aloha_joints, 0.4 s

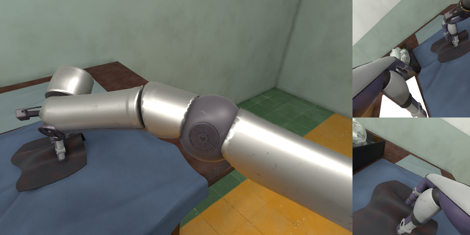R joints -24 78 37 -46 42 60, 774 30 74, 6 17 -98, 98 -19 2, 44, tips 17 -6 137, 23 53 137, 6 56 138, -12 52 134. L joints -1 25 105 -55 21 42, 599 290 183, 0 0 -100, -100 0 0, 106, tips 17 12 136, 28 -115 137, 5 -116 138, -18 -116 134. Camera 202 141 502, 59 -58 -56, -69 -72 3
[-0.025, 0.430, 1.832, -0.968, 0.359, 0.741, 1.00, 0.017, 0.012, 0.136, 0.028, -0.115, 0.137, 0.005, -0.116, 0.138, -0.018, -0.116, 0.134, -0.411, 1.365, 0.642, -0.808, 0.726, 1.043, 0.42, 0.017, -0.006, 0.137, 0.023, 0.053, 0.137, 0.006, 0.056, 0.138, -0.012, 0.052, 0.134]

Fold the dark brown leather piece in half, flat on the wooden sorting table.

[-0.026, 0.431, 1.831, -0.967, 0.359, 0.741, 1.00, 0.017, 0.012, 0.136, 0.028, -0.115, 0.137, 0.005, -0.116, 0.138, -0.018, -0.116, 0.134, -0.410, 1.368, 0.642, -0.806, 0.726, 1.043, 0.00, 0.018, 0.032, 0.137, 0.021, 0.034, 0.128, 0.005, 0.046, 0.132, -0.012, 0.053, 0.134]
